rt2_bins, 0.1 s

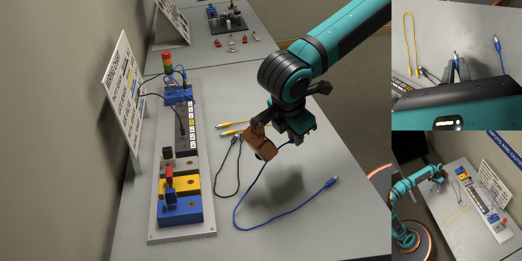R 554 -10 95, -30 -31 -90, -16 95 -27, 12. Camera 1005 703 627, -24 -83 -50, -93 35 -14

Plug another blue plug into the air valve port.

0 131 124 132 120 118 125 255
